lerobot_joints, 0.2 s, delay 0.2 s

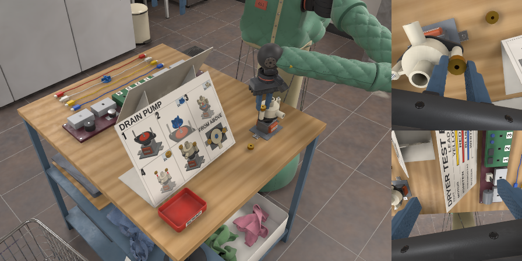R joints 101 34 -70 96 -77 115 -113, 750 -116 469, 0 0 -100, 0 -100 0, 110. L joints 75 55 -72 120 85 -98 116, 665 241 144, -1 0 -100, 79 -61 0, 25. Torso joints 695. Base. Camera 1681 646 948, -62 -43 -65, -57 82 0
{"right_j1.pos": 101.0, "right_j2.pos": 34.1, "right_j3.pos": -69.7, "right_j4.pos": 96.4, "right_j5.pos": -77.3, "right_j6.pos": 114.7, "right_j7.pos": -113.3, "right_grip.pos": 100, "left_j1.pos": 74.9, "left_j2.pos": 55.0, "left_j3.pos": -72.5, "left_j4.pos": 120.1, "left_j5.pos": 84.9, "left_j6.pos": -98.4, "left_j7.pos": 115.7, "left_grip.pos": 22, "t1.pos": 694.8, "forward.pos": 0.0, "left.pos": 0.0, "turn_left.pos": 0.0}

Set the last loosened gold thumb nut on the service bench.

{"right_j1.pos": 101.1, "right_j2.pos": 34.0, "right_j3.pos": -69.7, "right_j4.pos": 96.3, "right_j5.pos": -77.3, "right_j6.pos": 114.8, "right_j7.pos": -113.3, "right_grip.pos": 100, "left_j1.pos": 74.6, "left_j2.pos": 54.9, "left_j3.pos": -71.7, "left_j4.pos": 120.0, "left_j5.pos": 84.8, "left_j6.pos": -99.1, "left_j7.pos": 149.0, "left_grip.pos": 15, "t1.pos": 693.4, "forward.pos": 0.1, "left.pos": 0.2, "turn_left.pos": 0.0}
